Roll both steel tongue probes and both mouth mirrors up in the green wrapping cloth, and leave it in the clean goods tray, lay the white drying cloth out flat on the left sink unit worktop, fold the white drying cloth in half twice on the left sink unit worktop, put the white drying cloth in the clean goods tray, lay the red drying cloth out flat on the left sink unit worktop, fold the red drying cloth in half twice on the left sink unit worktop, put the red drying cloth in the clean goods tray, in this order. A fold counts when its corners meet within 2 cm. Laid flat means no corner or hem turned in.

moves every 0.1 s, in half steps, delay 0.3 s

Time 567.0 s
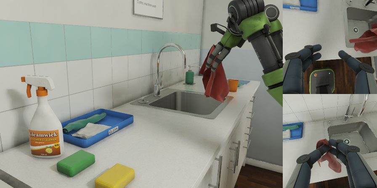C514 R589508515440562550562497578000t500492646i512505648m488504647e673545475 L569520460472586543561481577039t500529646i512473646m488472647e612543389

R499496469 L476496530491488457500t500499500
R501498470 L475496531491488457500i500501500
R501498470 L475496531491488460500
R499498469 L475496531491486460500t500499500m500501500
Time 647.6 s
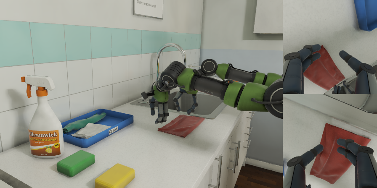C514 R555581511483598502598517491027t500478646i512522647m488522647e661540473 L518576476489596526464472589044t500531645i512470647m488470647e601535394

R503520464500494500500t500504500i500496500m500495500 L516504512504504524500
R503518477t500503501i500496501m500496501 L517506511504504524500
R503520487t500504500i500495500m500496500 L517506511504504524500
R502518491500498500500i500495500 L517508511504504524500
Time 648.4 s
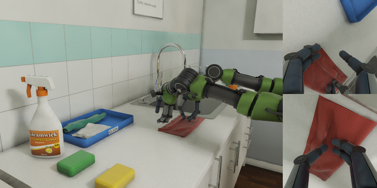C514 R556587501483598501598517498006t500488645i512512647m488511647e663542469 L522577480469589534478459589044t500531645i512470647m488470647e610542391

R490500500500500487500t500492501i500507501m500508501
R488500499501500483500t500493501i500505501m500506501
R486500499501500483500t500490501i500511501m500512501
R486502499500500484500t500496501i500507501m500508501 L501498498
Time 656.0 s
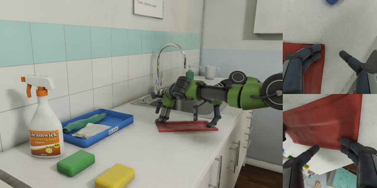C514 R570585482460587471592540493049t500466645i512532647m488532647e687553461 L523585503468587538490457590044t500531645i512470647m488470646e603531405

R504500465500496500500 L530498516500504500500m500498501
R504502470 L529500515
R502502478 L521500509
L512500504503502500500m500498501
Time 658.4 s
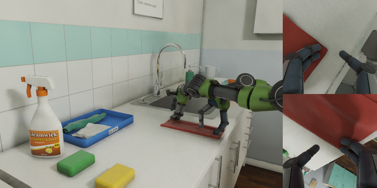C514 R571584464462587469592539498050t500466645i512535647m488532647e691554457 L541583511471587540497458591045t500531645i512470647m488468647e612536405

R508478499503500500500 L490444416494522498500
R513480500506502499500 L490444403492524497500
R519484502511502499500i500499500 L490442400492526497500
R523486503514502498500 L490444400491526498500
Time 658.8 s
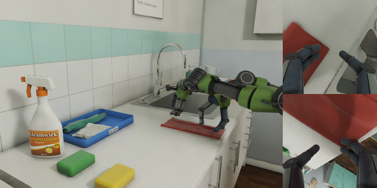C514 R571581464462587469592540498049t500466645i512533647m488532647e691554457 L540576503474588540503459591044t500531645i512470647m488470647e612538400

R526486505514502498500 L491442401491526498500
R526486505514502498500 L496442402490524500500
R529488505515502497500 L509436408492520504500
R529488505515502497500 L521432412493518509500
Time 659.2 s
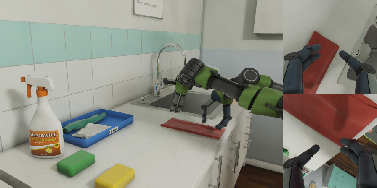C514 R574579465462589475592539500049t500466645i512533647m488532647e693554456 L538567487480590539516463592044t500531645i512470647m488470647e610541393

R529488505515502497500 L533428416492514514500
R529488505514502498500 L539426419492514517500
R529488505514502498500 L540426420494512518500
R526488505515502497500 L540426420494512518500
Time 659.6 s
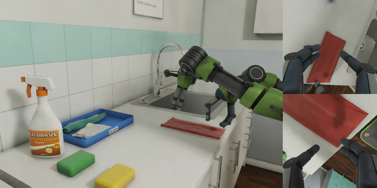C514 R579577466464592483593537502049t500466645i512532647m488532647e696555455 L540556473481590538527468591044t500531645i512470647m488470647e611543387

R526488505515502497500 L540426420494512518500
R526490505515504497500 L539428421494512518500
R525490504514502498500 L535438433493510515500
R519492502511502499500 L528450448496508512500
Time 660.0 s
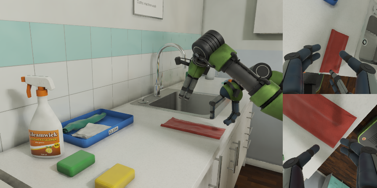C514 R583575467465593491593536504049t500466645i512532647m488532647e700555454 L546544460474589537536474590044t500531645i512470647m488470647e614546382

R512494501 L518468468497504508500
R507498501
L505494494
hold
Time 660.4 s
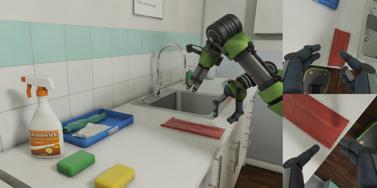C514 R586574468466594498594534505049t500466645i512532647m488532647e702555453 L551536450468588536542479588044t500531645i512470647m488470647e615547380

hold
hold
R503498500
R504498501 B500501500
R506498502 B501503500
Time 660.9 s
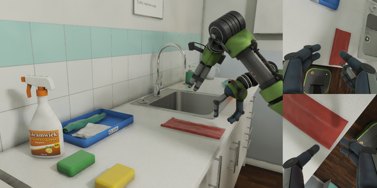C514 R586574468466594498594534505049t500466645i512532647m488532647e702555453 L551535449468588535542480588044t500531645i512470647m488470647e615548380

R506498505 B501504500
R508500506 B501504500
R509500507 B501505500
R513498510 B501506500
R514498511 B501506500
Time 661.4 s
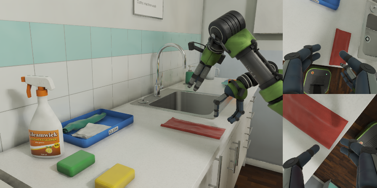C514 R586574468466594498594534505049t500466645i512532647m488532647e702555452 L550535449468588535542480588044t500531645i512470647m488470647e614548379

R516498512 B501507500
R516500515 B502508500
R518500516 B502509501
R519500518 B502510501
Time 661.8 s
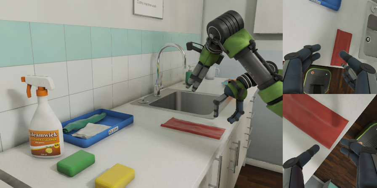C514 R586574467466594498594534505049t500466645i512532647m488532647e701556450 L548535447468588535542480588044t500531645i512470647m488470647e612548377

R521498519 B502511500
R522498520 B502511500
R524498521 B502512500
R527498524 B503512500
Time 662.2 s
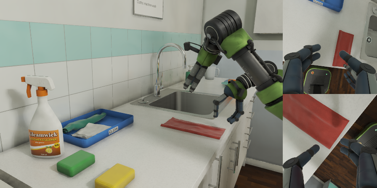C514 R586574467466594498594534505049t500466645i512532647m488532647e700556446 L545535444468588535542480589044t500531645i512470647m488470647e609548374

R527498524 B503513500
R527500527 B503514501
R527500527 B503514500
R530498526 B503514500
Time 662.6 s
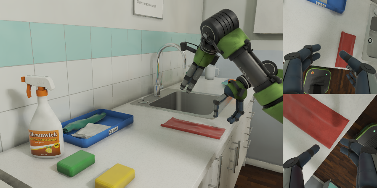C514 R586574467466594498594534505049t500466645i512532647m488532647e698556442 L542535440468588535542480589044t500531645i512470647m488470647e605548370

R530498529 B503515500
R532498530 B503516501
R532500530 B503516501
R530500529 B503516500
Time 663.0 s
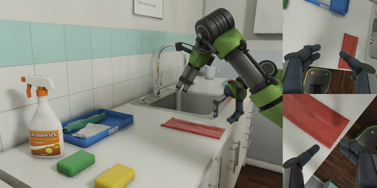C514 R585574467466594498594534505049t500466645i512532647m488532647e696556436 L537535435468588535542480589044t500531645i512470647m488470647e601548365

R532500530 B503516500
R534498532 B503517500
R535498533 B504517500
R534498532 B504517500
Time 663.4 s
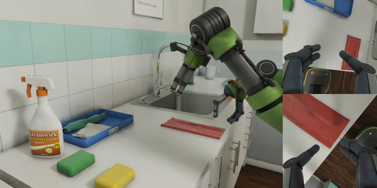C514 R585574467466594498594534505049t500466645i512532647m488532647e693556430 L532535430468588535542480589044t500531645i512470647m488470647e596548360

R534500532 B503517501
R532500533 B503517501
R535498533 B504517500
R535498533 B504517500
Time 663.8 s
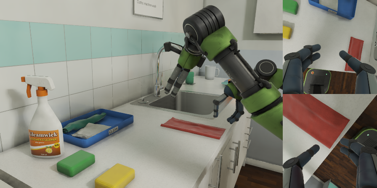C514 R585574467466594498594534505049t500466645i512532647m488532647e689555423 L526535424468588535542480589044t500531645i512470647m488470647e591547354

R534500534500502500500 B503517501
R534500532 B503516501
R534498532 B503516500
R535498530 B503516500
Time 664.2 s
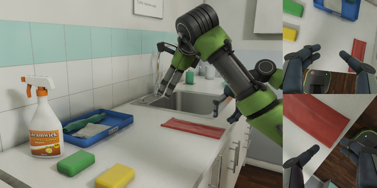C514 R585574467466594498594534505049t500466645i512532647m488532647e684555416 L521535419468588535541480589044t500531645i512470647m488470647e585547349

R532498530 B503516500
R530500529 B504515500
R530500529 B503515500
R530500529 B503515501
